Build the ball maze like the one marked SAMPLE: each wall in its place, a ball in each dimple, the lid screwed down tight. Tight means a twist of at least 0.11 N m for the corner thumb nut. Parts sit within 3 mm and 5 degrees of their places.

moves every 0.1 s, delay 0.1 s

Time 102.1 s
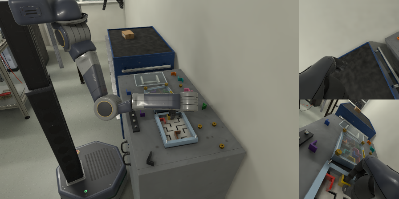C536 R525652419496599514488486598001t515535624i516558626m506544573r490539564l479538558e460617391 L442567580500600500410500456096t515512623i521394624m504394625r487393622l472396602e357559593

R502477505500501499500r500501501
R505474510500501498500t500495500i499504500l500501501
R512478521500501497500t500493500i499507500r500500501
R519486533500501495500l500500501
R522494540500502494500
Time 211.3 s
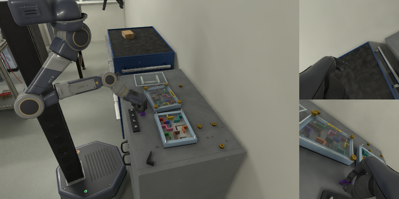C536 R488655431511599501599489503000t515539625i516555626m506543569r491540561l479540555e390610387 L441567580500600500410500456096t515512623i521394624m504394625r487393622l472396602e358559593

R501483498m500500497r499501497l500501498
R504477496500503500500
R509475493500507500500
R514477489499512500500m500501498r500501499l500500499
R518483485499516500500
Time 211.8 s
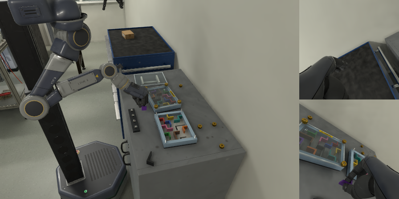C536 R491644429511599500599489496000t515539625i516554626m506544566r490541558l478541553e393614389 L441567580500600500410500456096t515512623i521394624m504394625r487393622l472396602e358559593

R520490484500518500500
R519495484500518500500
R518498483500518500500
R518499483499518500500
R518500482499518500500
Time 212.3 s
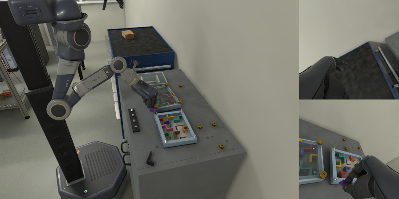C536 R501640420510599497592490463000t515539625i516554626m506545564r490542558l478541552e406629405 L441567580500600500410500456096t515512623i521394624m504394625r487393622l472396602e358559593

R518499483500518500500
R518499483500518500500
R519499483499517500500
R520500483499517500500
R520500483500518500500
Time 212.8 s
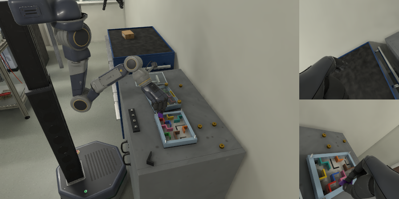C536 R513640410507599493573490432000t515539625i516554626m506545564r490542558l478541552e425635431 L441567580500600500410500456096t515512623i521394624m504394625r487393622l472396602e357559593

R519500483500518500500
R518500483499517500500e532492535
R518500482499518500500
R519500482500518499500
R520499482500517499500
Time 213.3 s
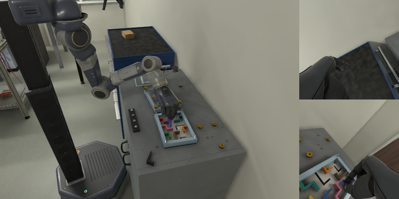C536 R524640401504600491546490412000t515539625i516554626m506545564r490542558l478541552e444630449 L441567580500600500410500456096t515512623i521394624m504394625r487393622l472396602e357559593

R519500482499517500500
R519502482499518500500
R518506484499517500500
R516512486500514499500
R510515489500510499500
